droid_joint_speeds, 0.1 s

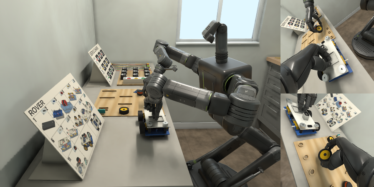R joints 125 48 -104 134 64 -58 70, 436 -79 77, 10 10 -99, 88 46 14, 48, tips 16 14 125, 24 77 126, 7 77 125, -10 43 56, -22 42 51. L joints 111 54 -91 93 129 -77 -59, 480 199 84, 0 0 -100, 12 99 0, 4, tips 15 -38 124, 24 -57 125, 6 -57 125, -10 -40 66, -21 -39 59. Torso joints 177. Base. Camera 719 1030 551, -18 -91 -38, -98 19 0

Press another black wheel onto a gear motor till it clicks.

[0.08, -1.06, 0.12, 0.10, -0.32, -0.43, 0.38, 0.65, 0.000, 0.000, 0.000, 0.000, 0.000, 0.000, 0.000, 0.000, 0.000, 0.000, 0.000, 0.000, 0.000, 0.000, 0.000, -0.09, 0.00, -0.04, 0.00, -0.03, 0.07, -0.06, 0.95, 0.000, 0.000, 0.000, 0.000, 0.000, 0.000, 0.000, 0.000, 0.000, 0.000, 0.000, 0.000, 0.000, 0.000, 0.000, 0.010, 0.000, 0.000, 0.00]
